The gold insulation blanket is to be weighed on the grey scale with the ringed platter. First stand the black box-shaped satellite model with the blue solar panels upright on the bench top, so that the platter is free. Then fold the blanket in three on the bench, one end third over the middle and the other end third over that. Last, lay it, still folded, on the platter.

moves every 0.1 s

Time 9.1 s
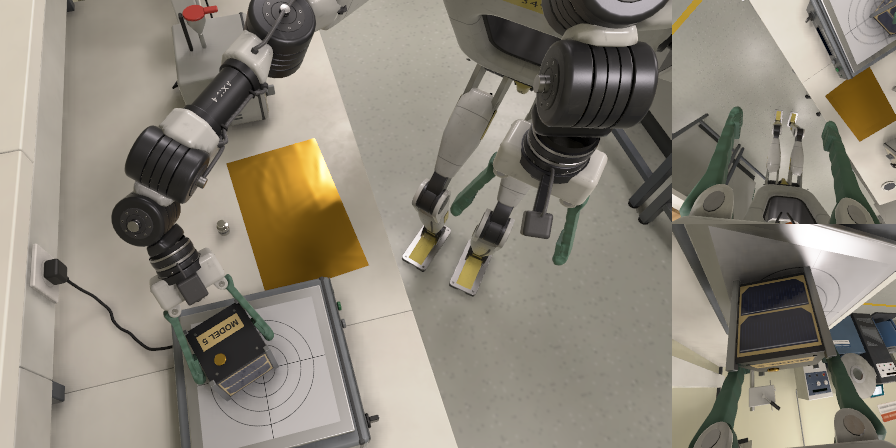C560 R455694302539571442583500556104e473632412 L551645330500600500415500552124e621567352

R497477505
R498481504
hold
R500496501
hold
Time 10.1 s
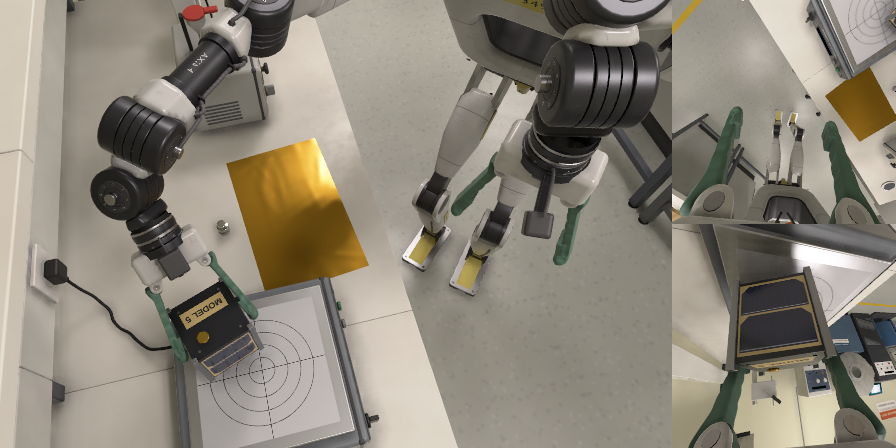C560 R448688310539571441583500556104e464627420 L551645330500600500415500552124e621567352

R464497543
R464497543
R465497542
R465498542
R465499542
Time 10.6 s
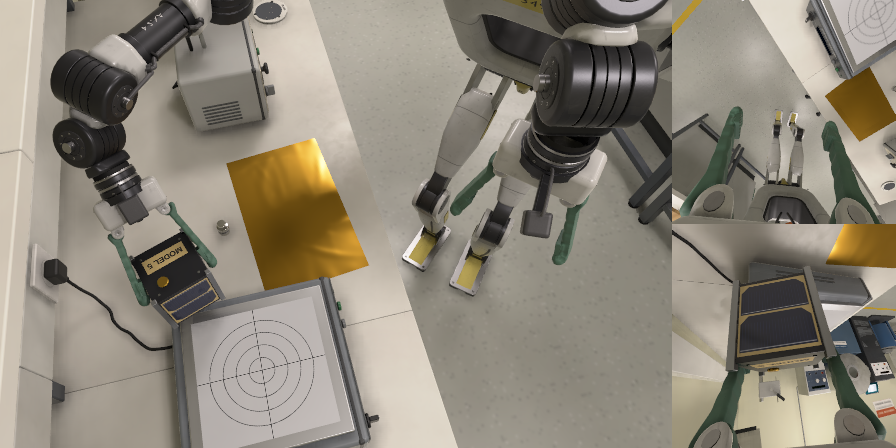C560 R429688333539571441583500556104e449626438 L551645330500600500415500552124e621567352

R465502541
R469510537
R474520532
R483531521
R491537511
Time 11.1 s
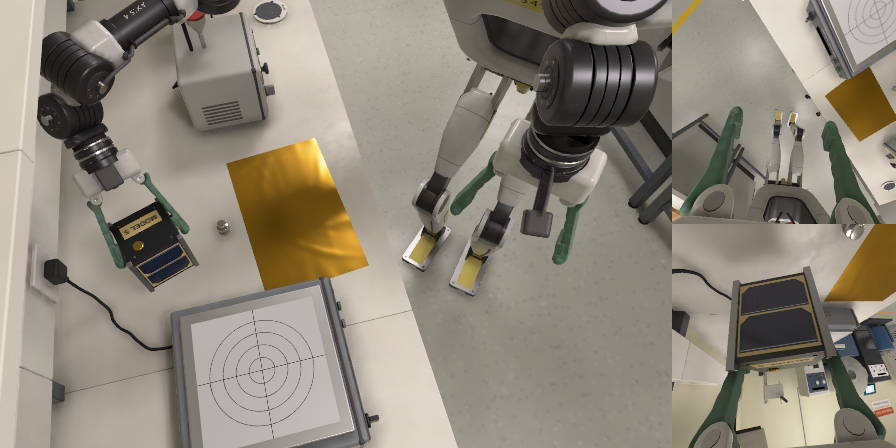C560 R414698351540570441583500556104e444630446 L551644330500600500415500552124e621567352

R498539504
R500536501
R501525500
R500515501
R500508501
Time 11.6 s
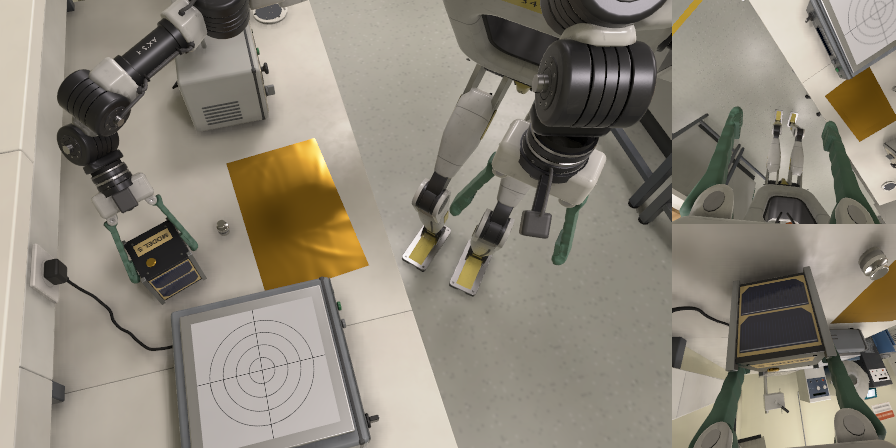C560 R414716352540571441583500556104e445641444 L551645330500600500415500552124e621567352

R500507502
R500502501
hold
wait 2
R500499501
R501501500500500500520
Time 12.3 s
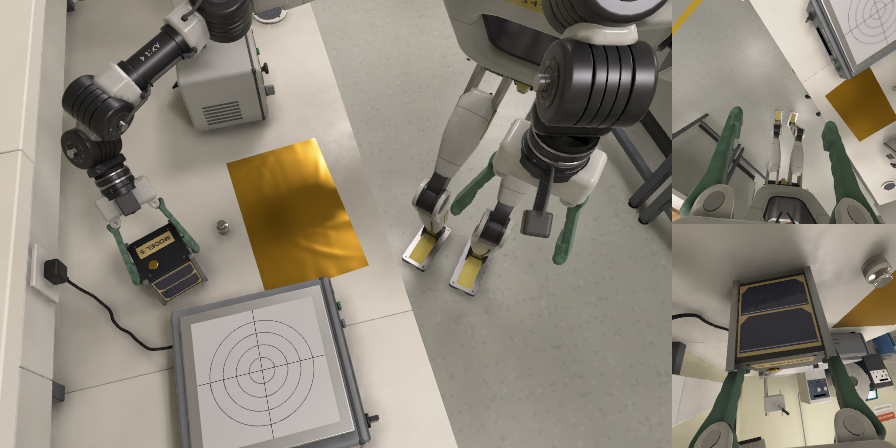C560 R413718352539571441583500556104e445642444 L551644330500600500415500552124e621567352

hold
hold
hold
hold
hold
hold
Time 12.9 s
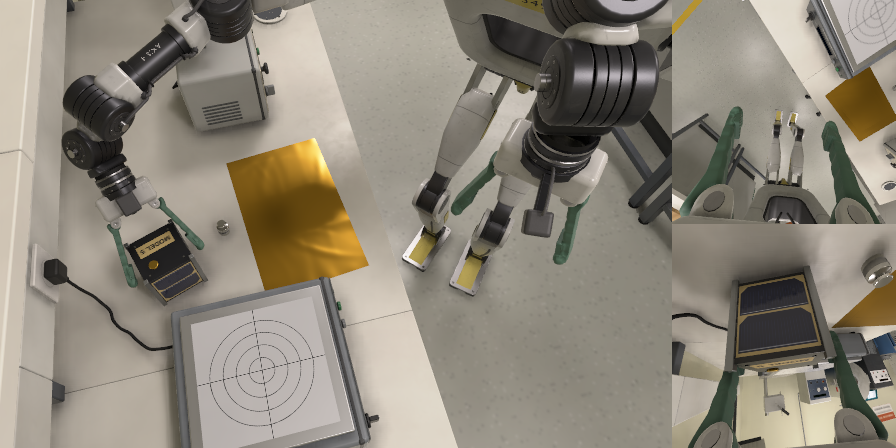C560 R414718352539571441583500556124e445643443 L551644330500600500415500552124e621567352

hold
R496490506
R492479513
R491468521
R497465528501498501483
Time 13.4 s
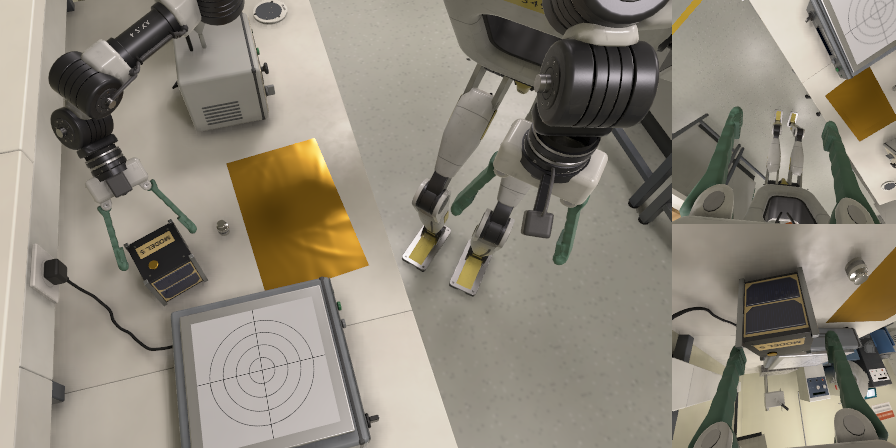C560 R411708359539571441583501556124e442637450 L551644330500600500415500552124e621567352

R509470535505491505500
R522480539508483509468
R531488541509480511500
R534492542510480511466
R534493543510480511500e498473521
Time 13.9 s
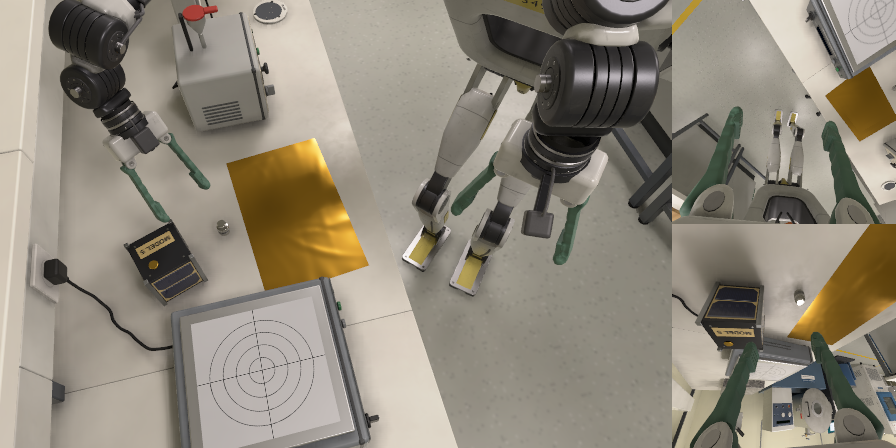C560 R425700379539585464563504578078e437623467 L551644330500600500415500552124e621567352

R534494543510479511478e499472518
R533498544510479511500e501477515
R531502544509479511484e502477515
R527508544506478512500e501483519
R524512543503477512493e499490524
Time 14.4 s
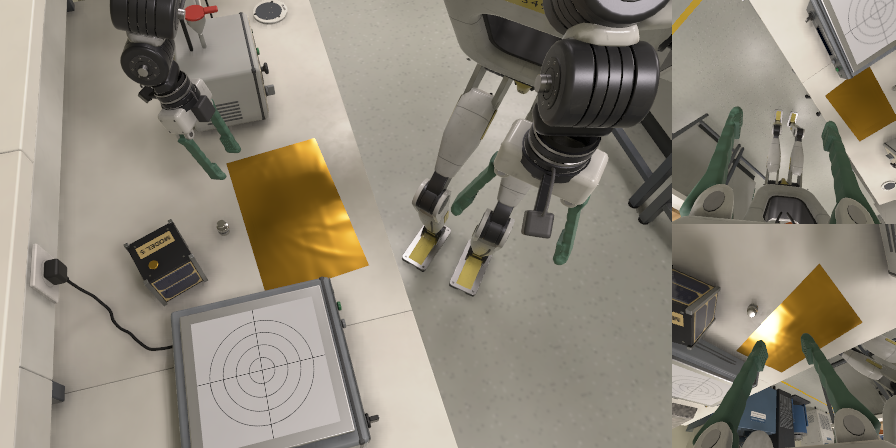C560 R442701402527596490528503596051e437611478 L552645330500600500415500552124e621567352

R522517543501476511500
R520518541500476511492
R519522542500477511500
R519523541500477511492
R517525538500477511500e499506517
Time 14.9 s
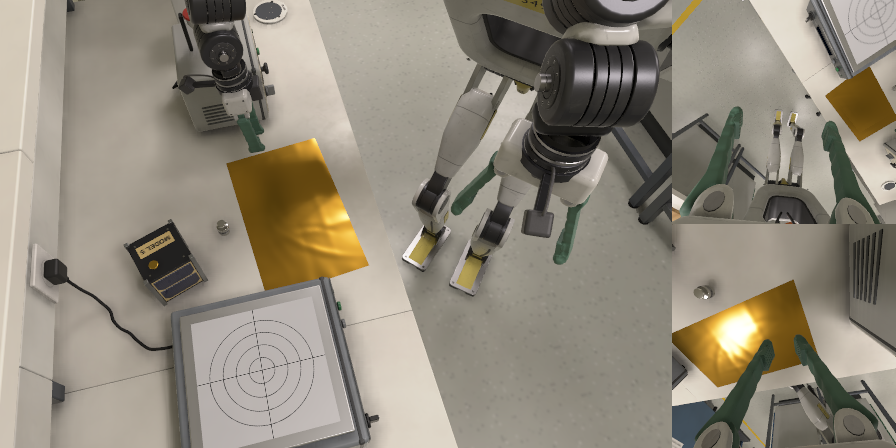C560 R453712424508600497483504599032e436613493 L551644330500600500415500552124e621567352

R513528534500479510500
R509531525501487506500
R505534517501495502500
R501532510
R499527507
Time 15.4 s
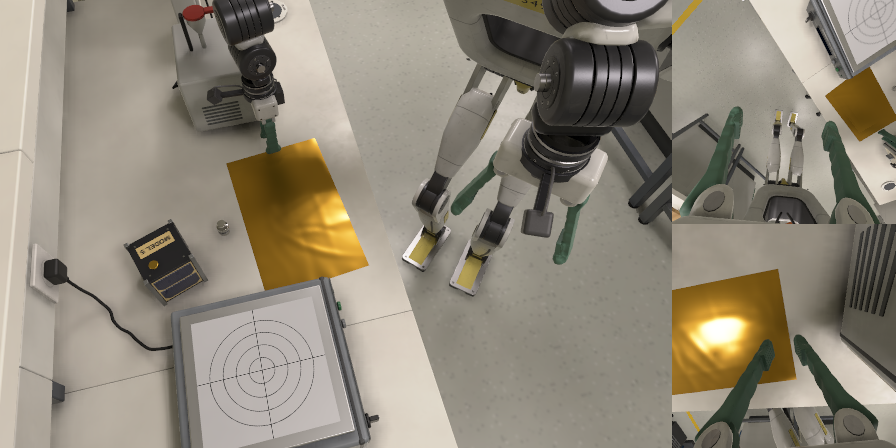C560 R456729434500600499467501594032e435620497 L551644330500600500415500552124e621567352

R499515503
hold
hold
hold
hold
R499508499
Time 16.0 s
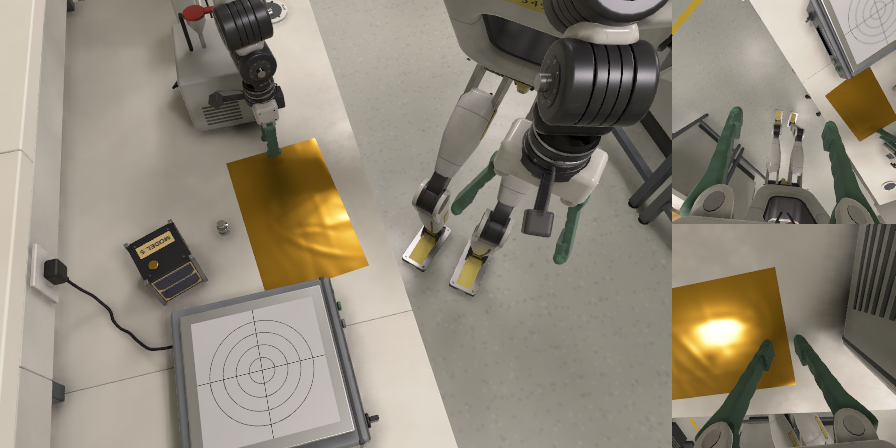C560 R456731435500600499467501595032e435622497 L551644330500600500415500552124e621567352

R498514498500499500500e498510497
R498511498e498510499
hold
hold
hold
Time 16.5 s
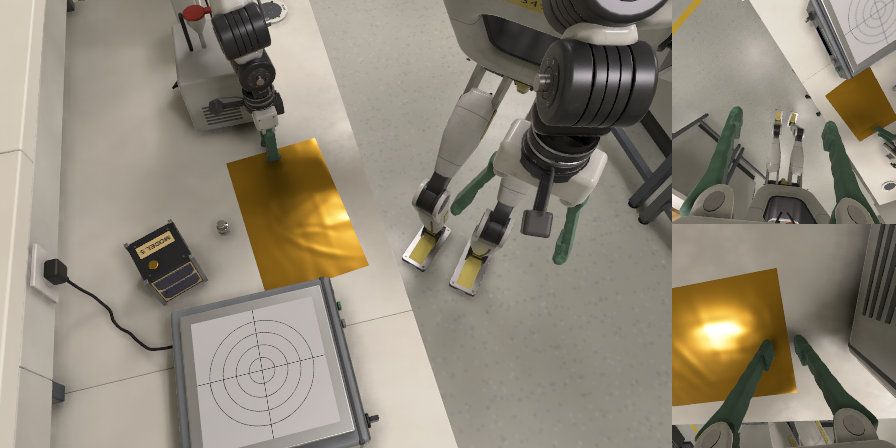C560 R456735434501600499467501594032e434625496 L551644330500600500415500552124e621567352

R501501500
R500503500
R500505500
R500506500
R500506500
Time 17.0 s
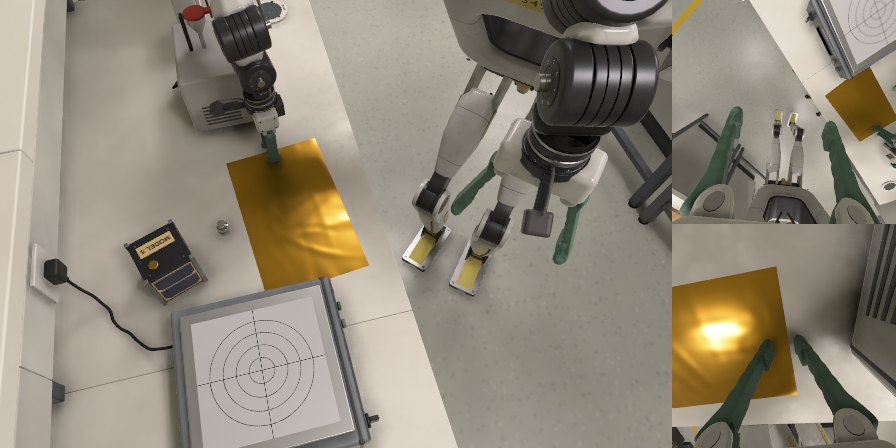C560 R456736434500600499467501594032e434626495 L551644330500600500415500552124e621567352

R500500500
hold
hold
hold
hold
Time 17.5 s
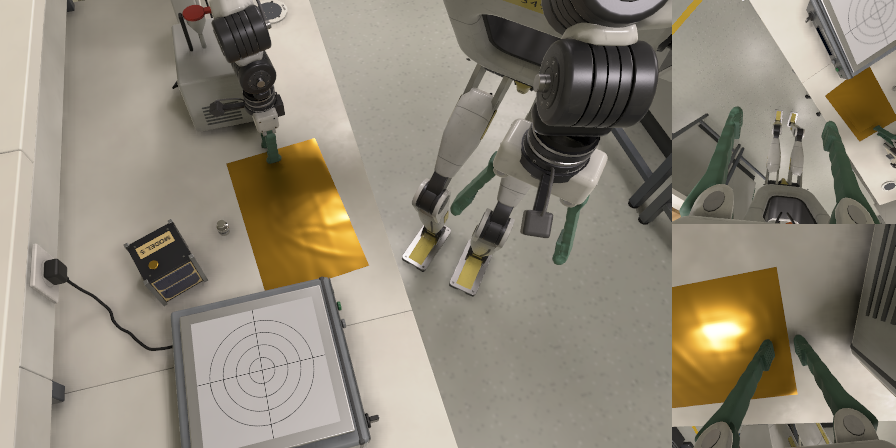C560 R456736434501600499467501594032e434626496 L551644330500600500415500552124e621567352

hold
R500502500
R500503500500500500492
R501503499
R501503497500500500485
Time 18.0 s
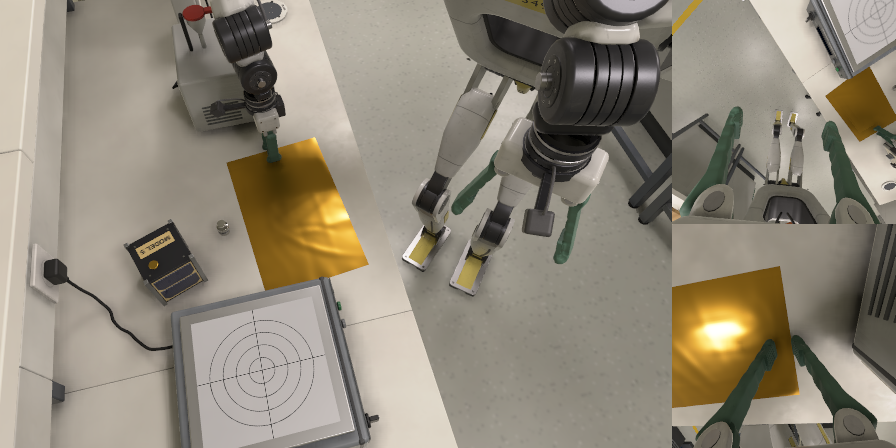C560 R456737433500600498467502594021e434626495 L552644330500600500415500552124e621567352

R501503497
R501503496500500500492
R502503496
R502503496
R502503496501500500495
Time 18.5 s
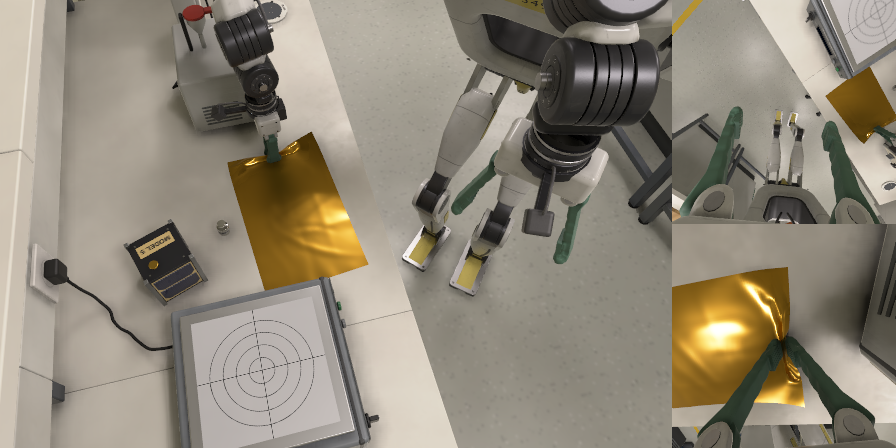C560 R457737431500600498467502594004e434626493 L552644330500600500415500552124e621567352

R502504496
R501503498500500500500
hold
hold
hold
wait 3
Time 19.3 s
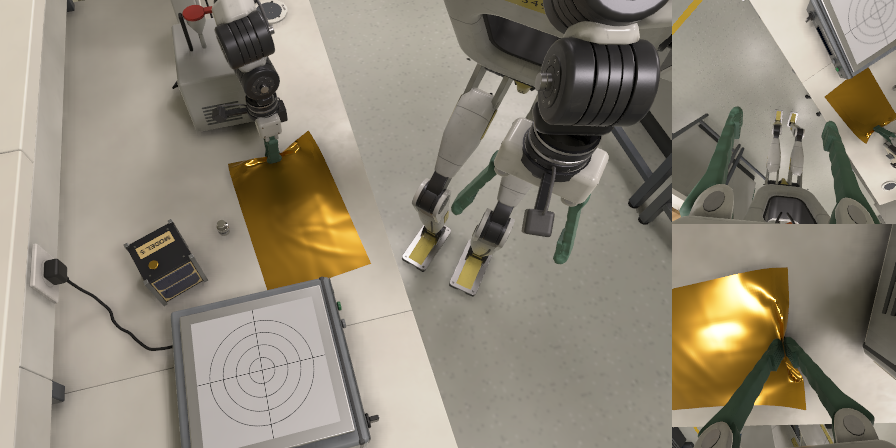C560 R457737430500600498467502594001e434626491 L552644330500600500415500552124e621567352

hold
hold
R498498504501500500500
R497492508503500501500
R498479506506500502500
R500468501509500504500
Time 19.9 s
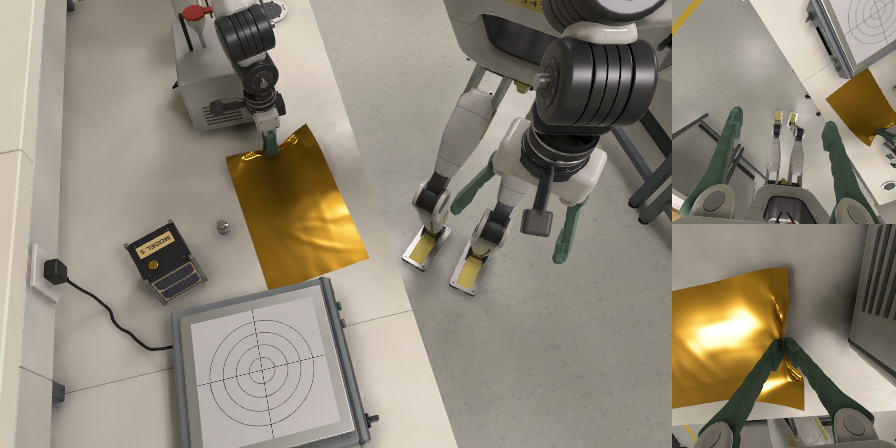C560 R456731433498600504467496594001e434624491 L551644330500600500415500552124e621567352

R502462496512500505500e509466458
R503460492515500506500e516455444
R504461487517500506500e522459436
R506465483517500506500e527467434
R508472480516500506500e533471434
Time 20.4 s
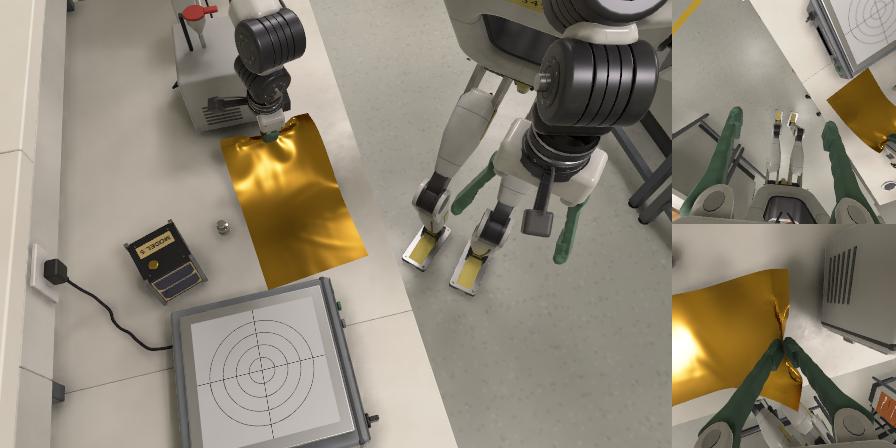C560 R458711426489595530468468589001e442605464 L551644330500600500415500552124e621567352

R509479478515500506500e541474433
R510488475514500506500e546481434
R511495473513500505500e547493437
R508499480509500503500e533500458
Re514501483
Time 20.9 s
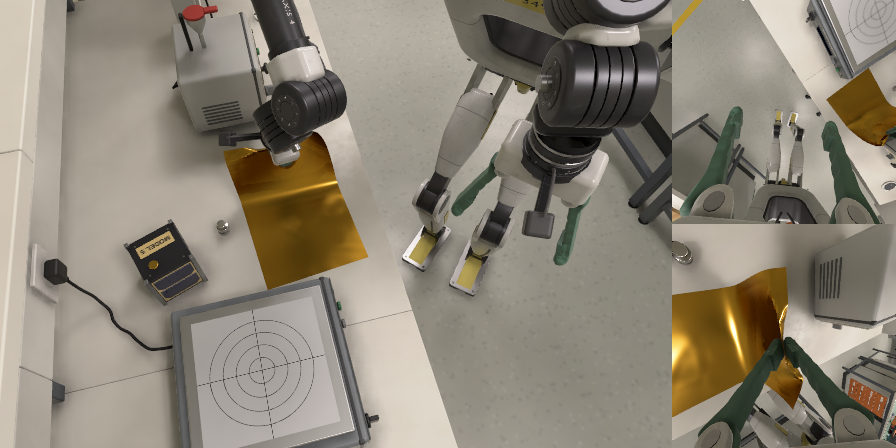C560 R463707414482585550472447580001e462597432 L552645329500600500415500552124e621567352

hold
L499499502
hold
hold
hold
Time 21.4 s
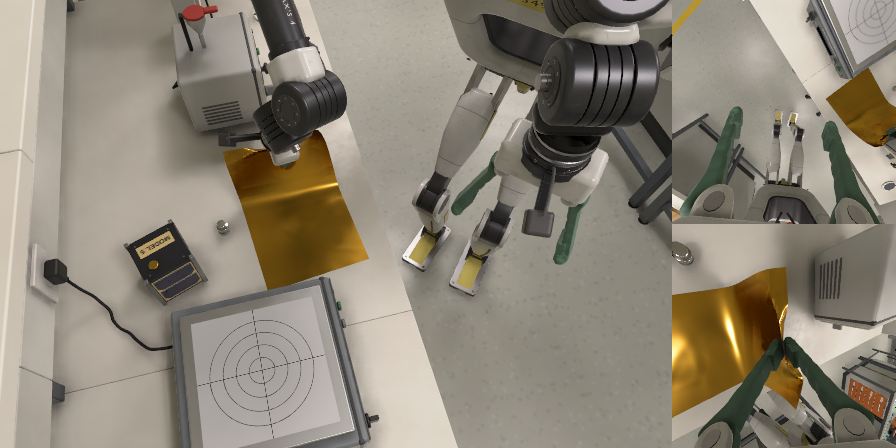C560 R463707415482585550472447580001e463597431 L552644330500600500415500552124e621567352

hold
hold
hold
hold
hold
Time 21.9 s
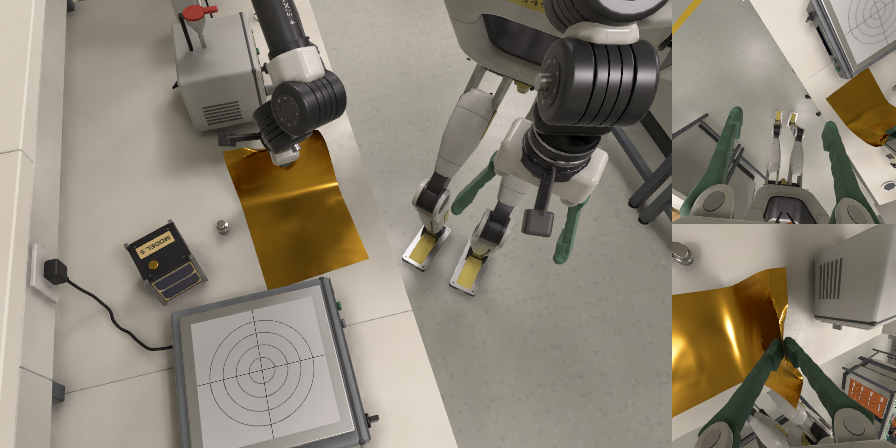C560 R463707415482585550472447580001e463597431 L552644330500600500415500552124e621567352

hold
hold
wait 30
R505507488501500501500e516500484
R510514475502500501500e532501469
R512519469e535507466
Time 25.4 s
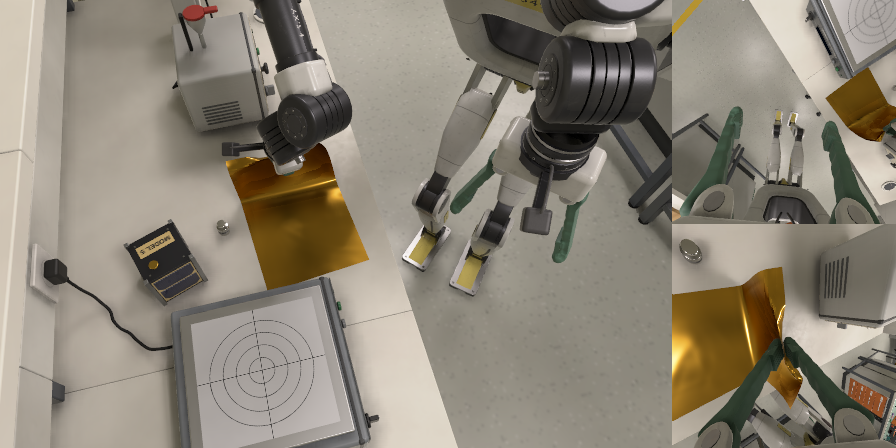C560 R465710410482584551472446579001e469597424 L551644330500600500415500552124e621567352

R511522471e526515472
R509525475e518522477
R508527477499500500500e516523480
R507528480e512526483
R507526481498500500500e509524487
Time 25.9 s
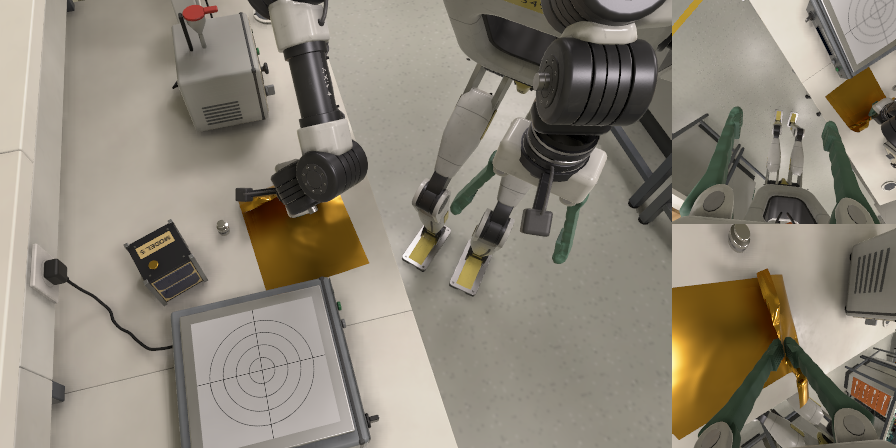C560 R469723396482584552472445579001e480609411 L551644330500600500415500552124e621567352

R506524485e507521490
R505521489e507518491
R502515493e503514494
R501511497e499510498 Le500498499
R500505499499500500500
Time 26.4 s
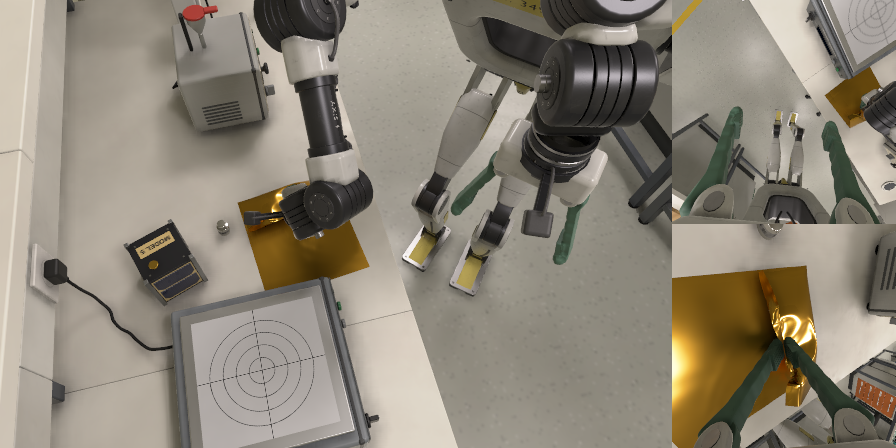C560 R471733391482584550472446580001e483619407 L551644330500600500415500552124e621568353

hold
hold
hold
hold
hold
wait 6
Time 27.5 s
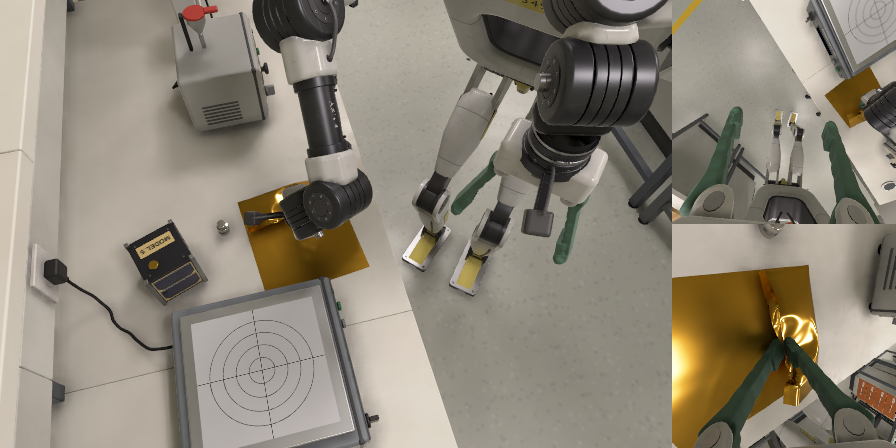C560 R471734391482585550472447580001e483619407 L551644330500600500415500552124e621567352

hold
R498500505
R495500511
R494500514
R495500514
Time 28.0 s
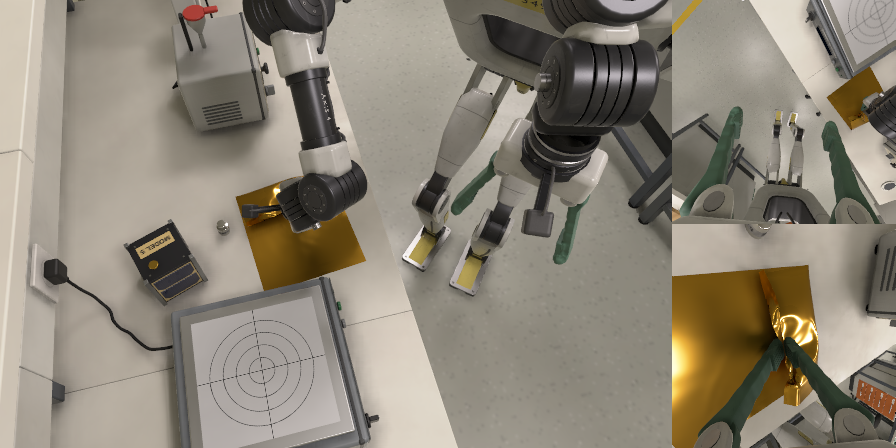C560 R470734395482585550472447580001e479617409 L551644330500600500415500552124e621567352

R497500509
hold
hold
hold
hold
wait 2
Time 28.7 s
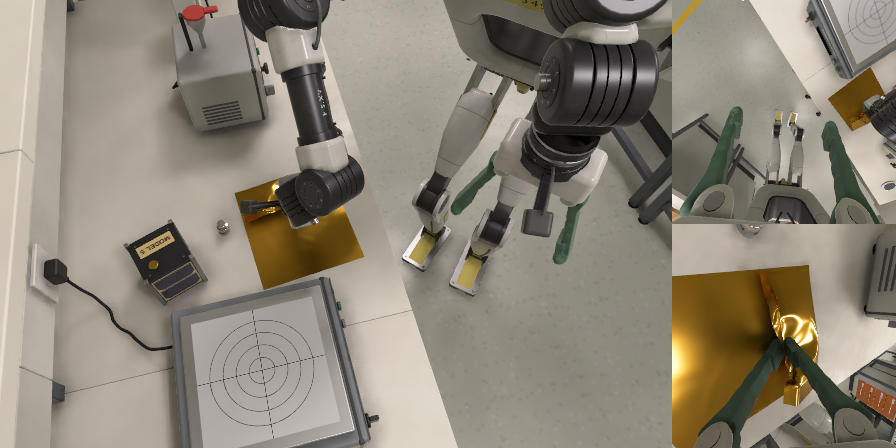C560 R469734397482585550472447580001e477617411 L551644330500600500415500552124e621567352

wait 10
R500500500500500500517
hold
hold
hold
hold
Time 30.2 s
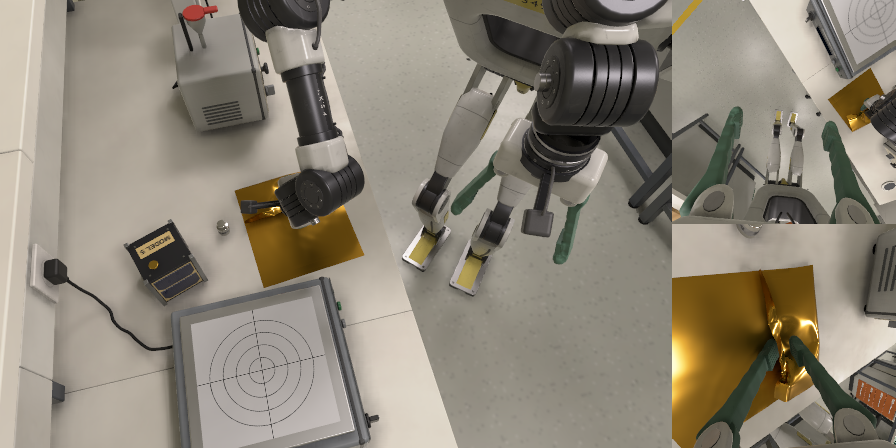C560 R469734397482585550472447580018e477617411 L551644330500600500415500552124e621567352

hold
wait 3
R501495498500500500506 L495508506499505502496e508500496
R501490496 L489517513497511505489e516500492
R502482495496500498500 L483526520496516508500e520506486
R502476497493500497500 L479531524495519511483
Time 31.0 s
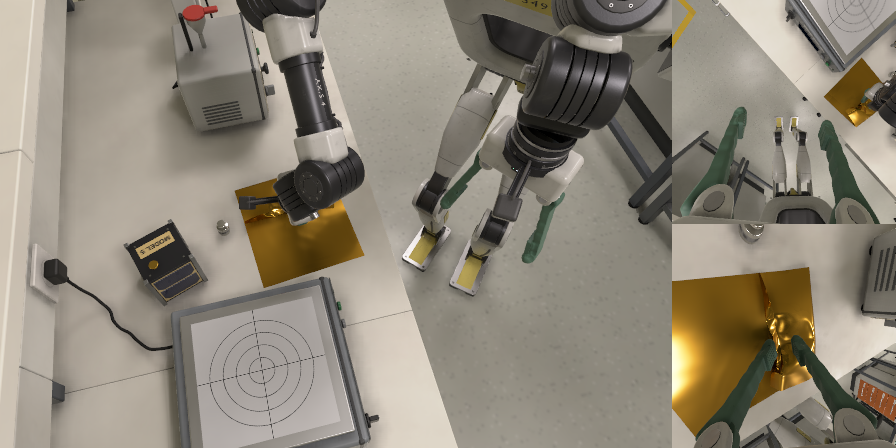C560 R470728395483587547471451582024e476613412 L546653336491600496426496567108e625568349

R500470499488500495500 L477533528494521512500e515524473
R500470499485500494500 L476533529495521512493e509530471
R503481490487500495500 L476533528495521512500e504535471
R509495478490500496504 L476532527495521512492e500535475
R515503464490500495500 L477532526495522512500
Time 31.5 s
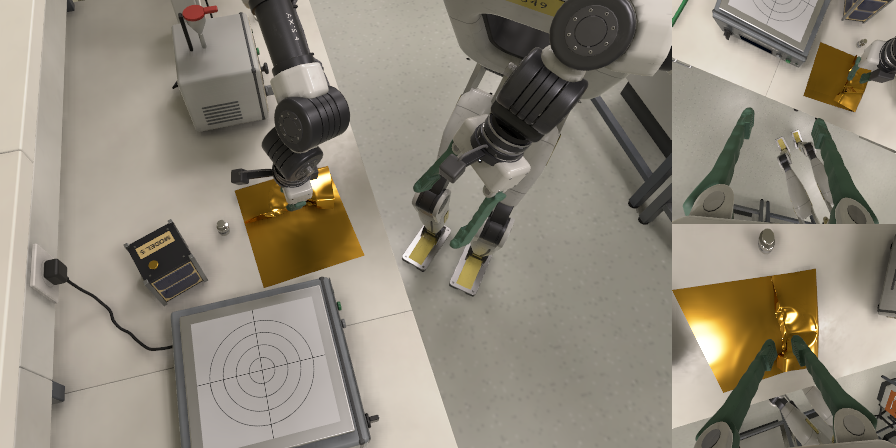C560 R472719389490596526468473591025e465601427 L534671352468595494459492591091e628583335

R517504454487500494507e493514500 L476531527495522512492
R518505452486500494500e492516500 L476530530495521511500
R517507454485500494500 L475529531494521511493
R516514460488500496500 L475528531494521512500
R513521467493500497500 L476528530495520512492
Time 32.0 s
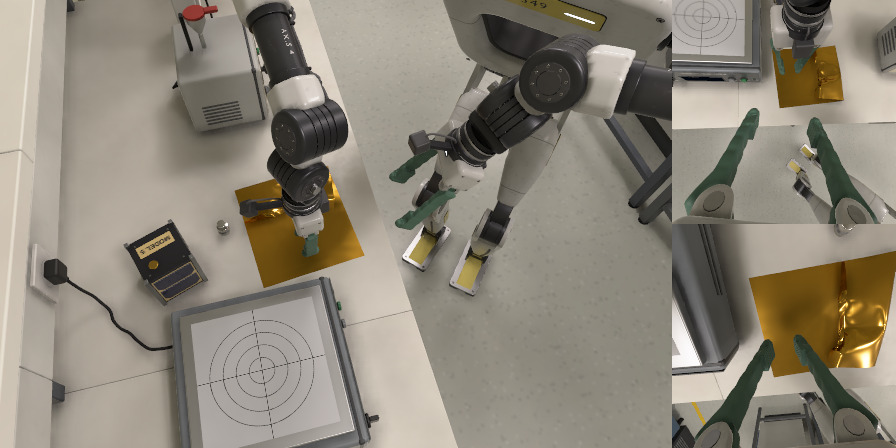C560 R480723365499600503467496594031e463608425 L521686368448585502498497600074e623597330

R510525477497500499500 L476528530496515510500e482528495
R505522485498500500500 L474527530498509509491e476526500
R501513493 L473525532499503508500e471525504
L473525533500499507491e466526508
R500500500 L473524533500498507500e463526511
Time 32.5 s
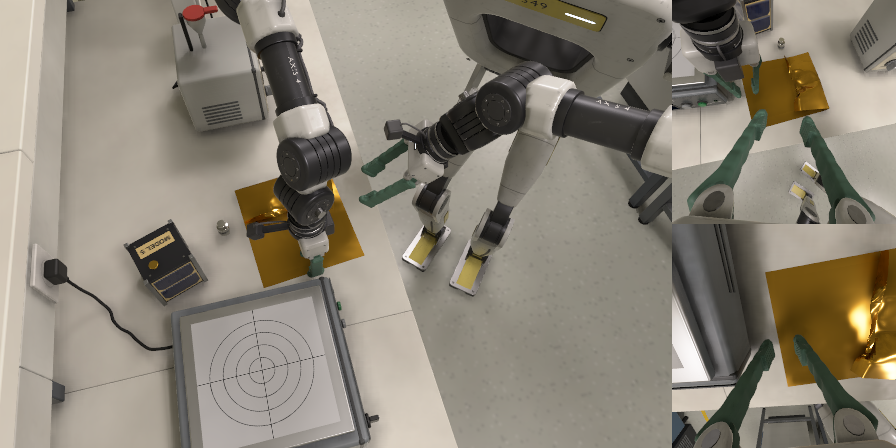C560 R482731359499600501467499594031e466615420 L508700386436577505509500600052e608611331

L474524533500498507491e464527513
L473523533500498507500e465529516
R500499500 L474520532500498507500e468527517
L484512520500498505500e482524510
L495505507e497522499
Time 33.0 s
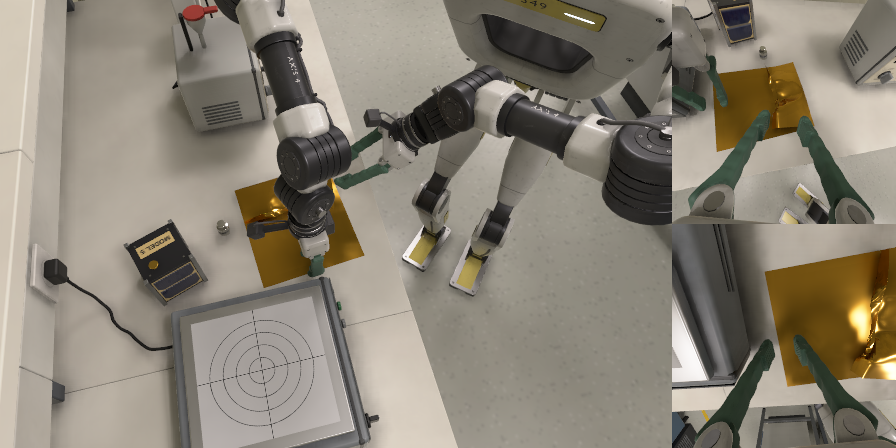C560 R482731360499600501467499594031e466615420 L497709400429570503505500600044e592625339

Le504520495
L499501500500500500492e503521496
L489507512500499502500e493530504
L479515526500498505488
L477515529500498506500e481534518
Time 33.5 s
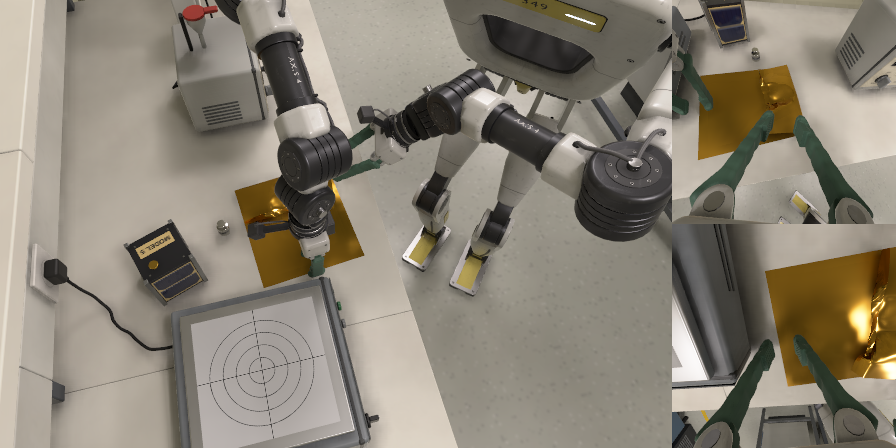C560 R482731359499600501467499594031e466615420 L491714407426567503504500600032e590640341

L482511522500499505500e489533514
L491506512e495522508
Le499509503
R500500500
hold
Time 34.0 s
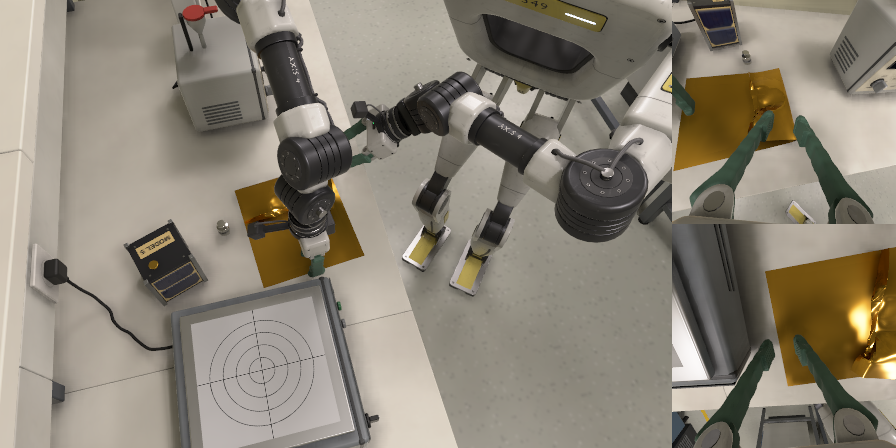C560 R482731360499600501467499594031e466615420 L488716412423564502503500600032e587649345

hold
hold
L496509501500500500503
L492518503500500500495
L490523505e495512508
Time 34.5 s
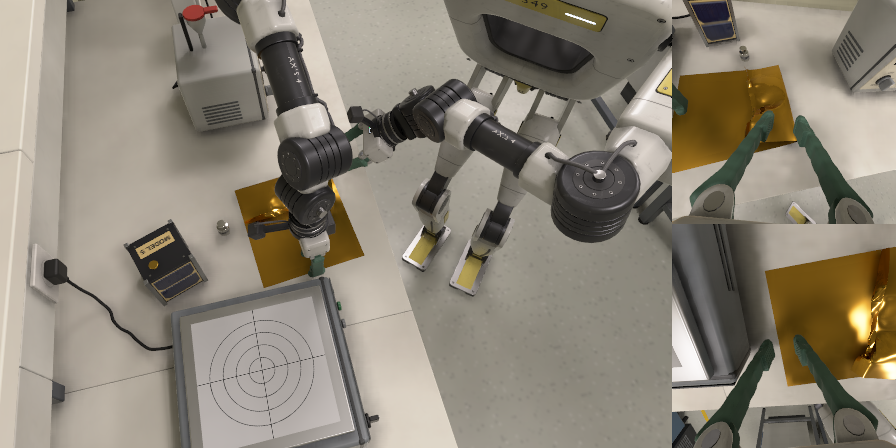C560 R482731359499600501467499594031e466615420 L486721413424564502503500600029e586652347

L491524505500500500494e494511509
L493522504e496511507
L497520503e498511505
L500516502e500508503
L501513501e501507502
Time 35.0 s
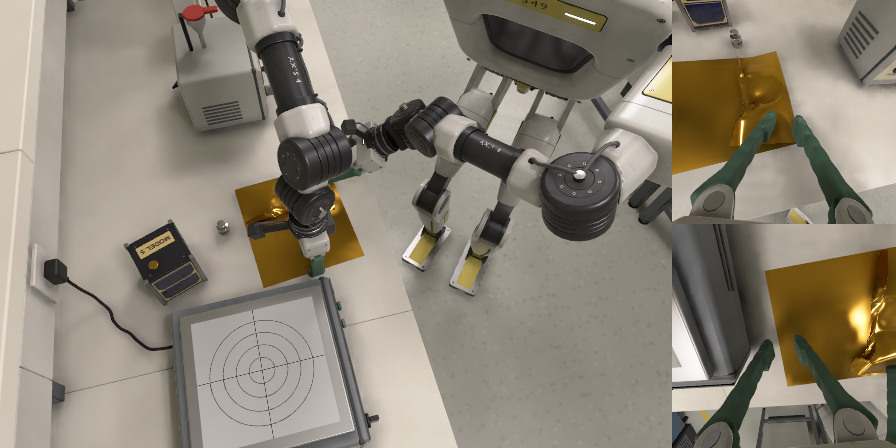C560 R482731359499600501467499594031e466615420 L483731415424565502503500600026e584657350

L501508501e501504500
Le500502500
hold
hold
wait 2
L500503500
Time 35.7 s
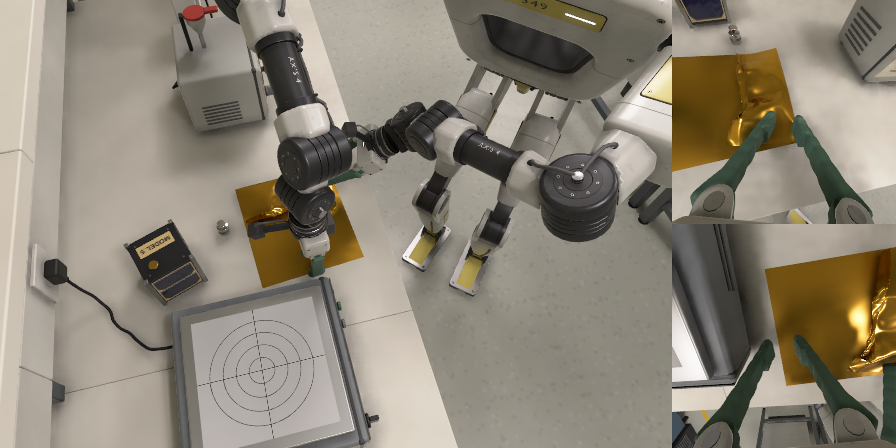C560 R482731359499600501467499594031e466615420 L484733415424564502503500600026e584658350

L500505500
L500506500
L500506500
L500500500
hold
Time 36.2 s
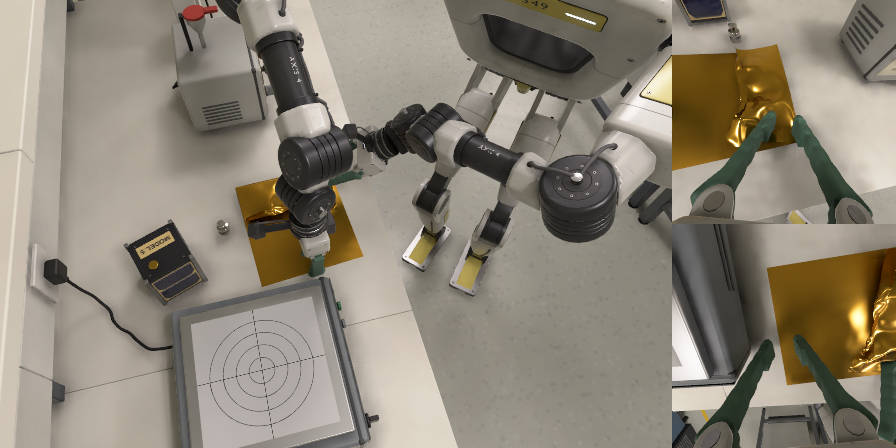C560 R482731360499600501467499594031e466615420 L484734415423564502503500600026e585659350

hold
hold
hold
hold
hold
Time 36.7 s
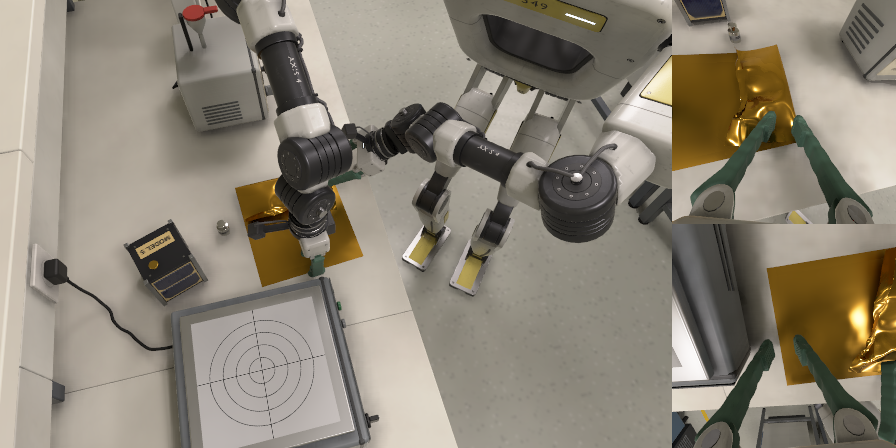C560 R482731360499600501467499594031e466615420 L484734415424564502503500600026e585659351

hold
hold
hold
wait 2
R499505500500501500503 L500501500
R498510501500501500497 L501502500
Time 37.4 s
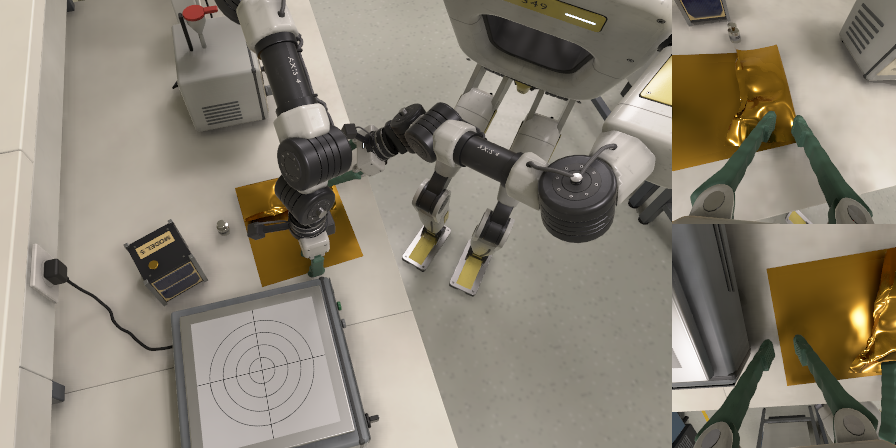C560 R482732359499600501467499594032e466616420 L484734415424564502503500600026e585659351

R497512501500501500500
R497511501500501500500
R498509500500501500500
R499506500
R500503500
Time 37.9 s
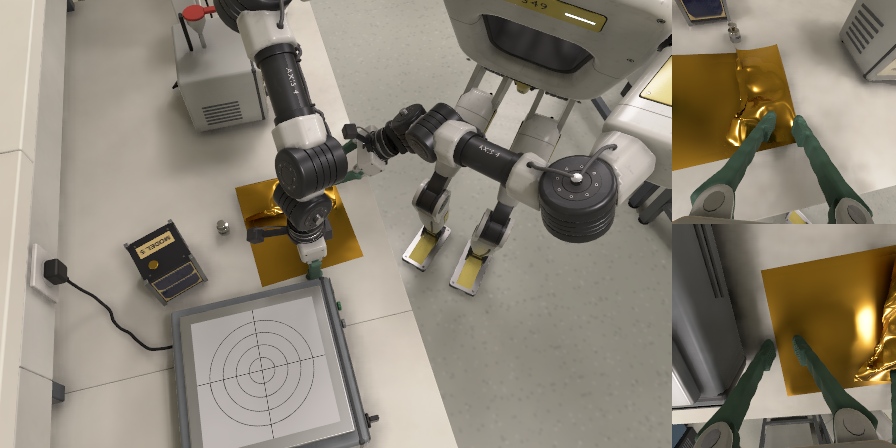C560 R481736360499600501469499595028e465619419 L484734415423564502503500600026e585659350

R500503501500500500493
R499503502
R499503502499500500490 L500502500
R499503503499500500490
R499503503500500500493 L500502500500500500500
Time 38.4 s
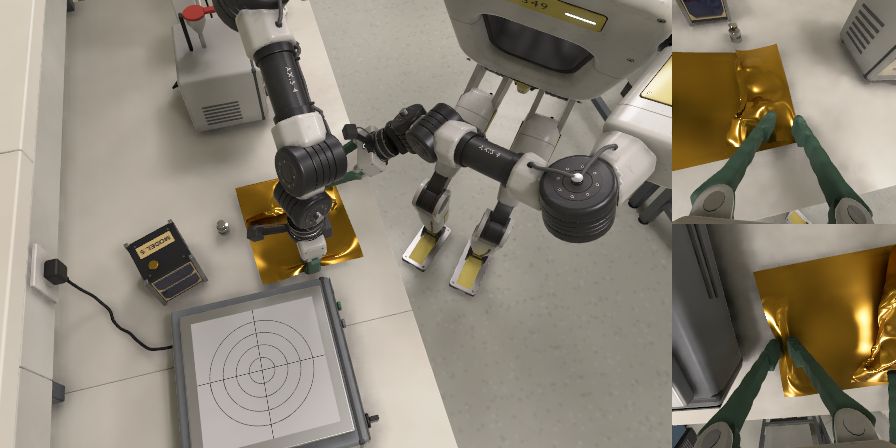C560 R481737361499600501469499595011e464619420 L484734415423564502503500600026e585659350

R498503503
R498503503500500500495
R498503504
R498503503 L499502501
R499503503
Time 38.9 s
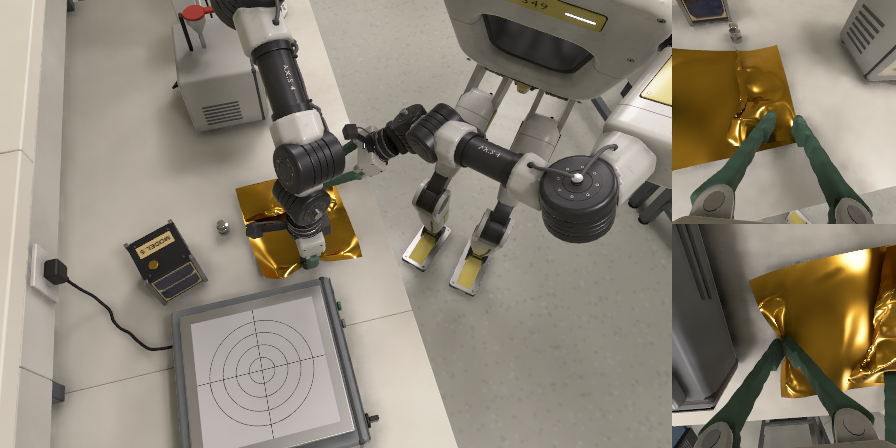C560 R480737363499600501469499595001e463619421 L484734415423564502503500600026e585659350

hold
hold
hold
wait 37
R498496505499500499500
R496488510497500499500
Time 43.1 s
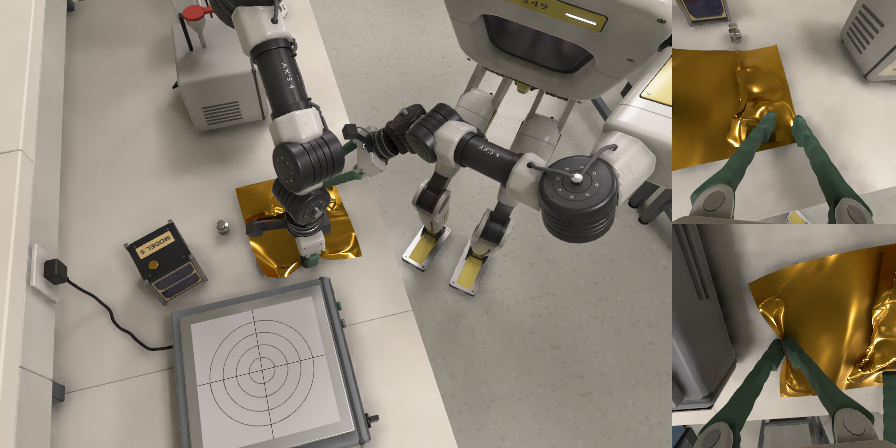C560 R480737364499600501469499595001e462619423 L484734415423564502503500600026e585659350

R495479511492500497500
R495473511487500495500
R495469513484500493500e462484558
R494469516482500493500
R493472519482500493500
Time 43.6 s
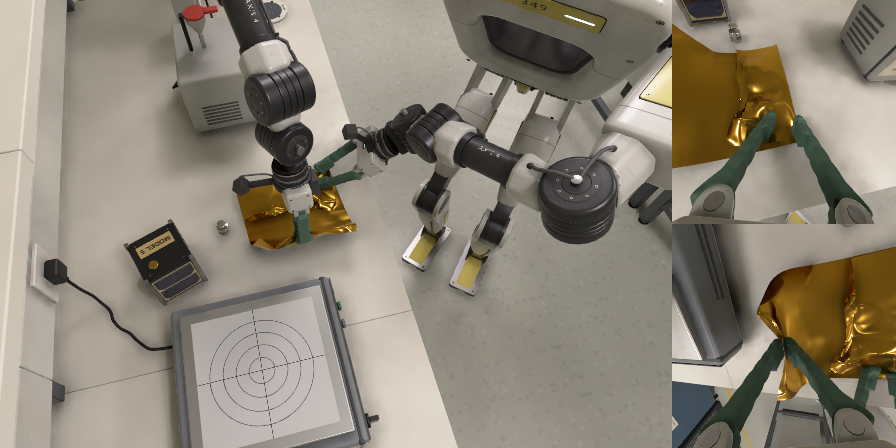C560 R477722371507597476470525592001e446611449 L484734415423564502503500600026e585660350

R492475521482499493500e470502574
R492480524483499493500e476507575
R492484525484500493500
R491490527485500493500
R489496529485500494500
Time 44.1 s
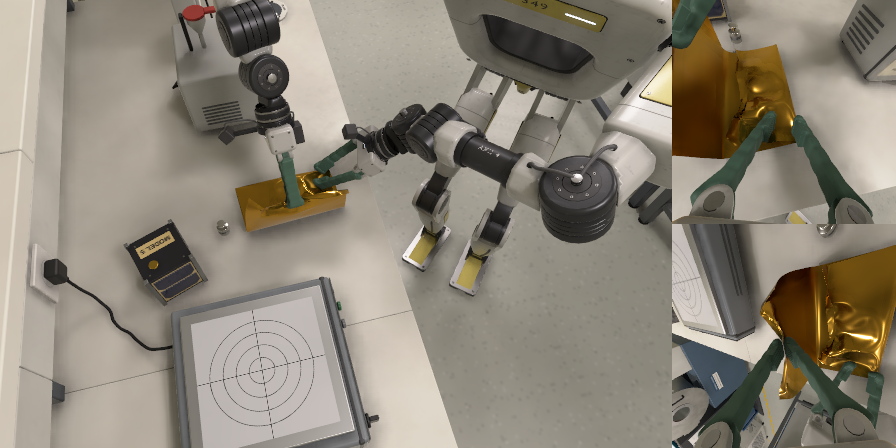C560 R473712384516584448474555579001e435618489 L484734415423564502503500600026e585660350

R490500525488500495500
R495501513
hold
R500501498500500500500 L501502499
hold
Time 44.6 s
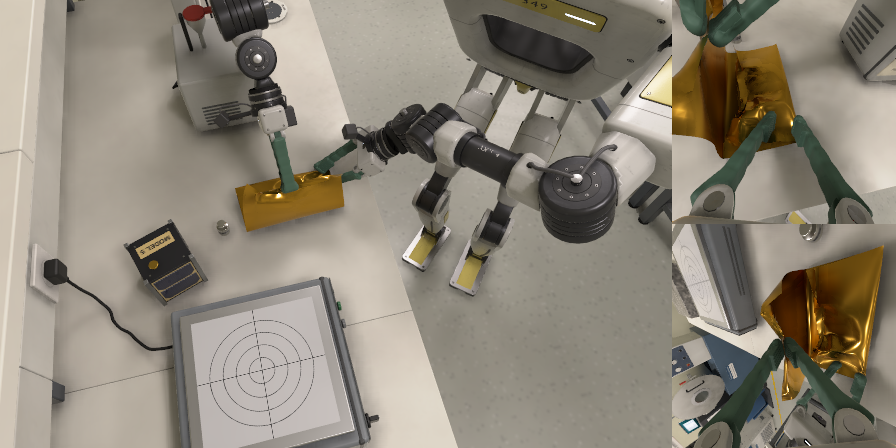C560 R471712390519577439476564573001e435626506 L484734415423564502503500600026e585660350

hold
R500500500 L500502500
L500502500
hold
hold
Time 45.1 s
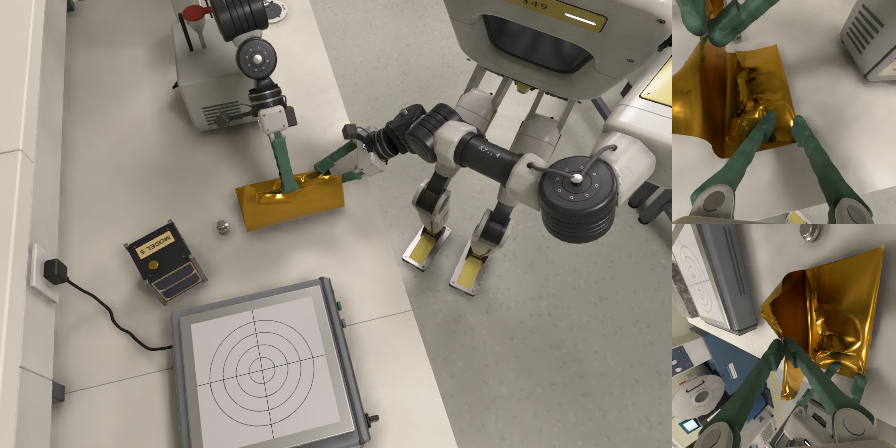C560 R471712390520577439476564573001e435626506 L484734415423564502503500600026e585660350

R496504510
R492508520e503514526
R491511525e505519531 Le501503500
R492512523e506516528
R494511517501500500500e505510518
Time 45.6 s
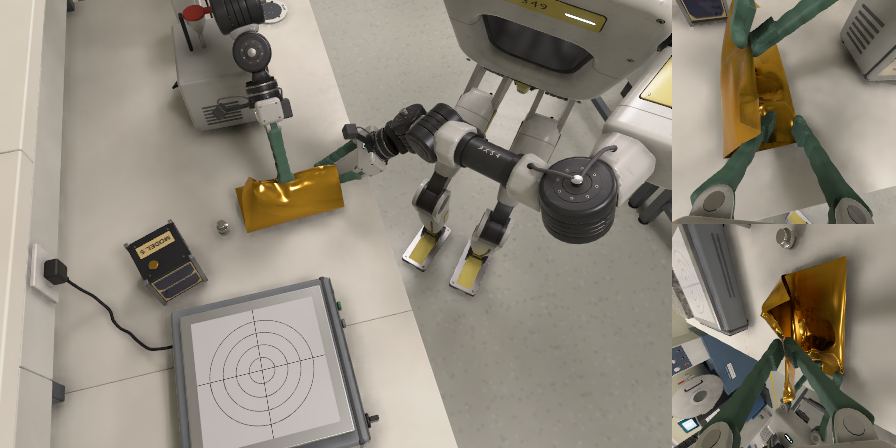C560 R468716400519577439476564573001e437632517 L484734415423564502503500600026e585660350

R496510511
R497506506
R499502502501500500500
hold
hold
